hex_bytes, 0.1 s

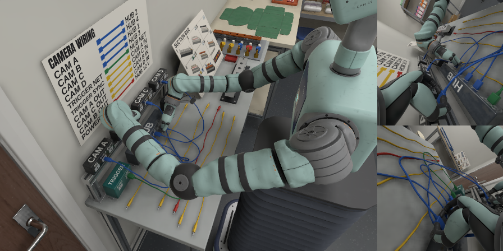R -97 795 747, -24 97 3, -31 -5 -95, 6, tips 15 26 91, 15 51 92, 5 38 52. L -202 686 646, -23 97 12, -35 3 -94, 3, tips 16 -28 91, 15 -49 92, 6 -38 53. Base. Camera 829, 0 72 70, 100 0 0

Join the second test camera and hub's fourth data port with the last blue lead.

7F18037FF800800800FFF800800800800800800800800800800800800800800800FFF800800800800800800800800800800800800
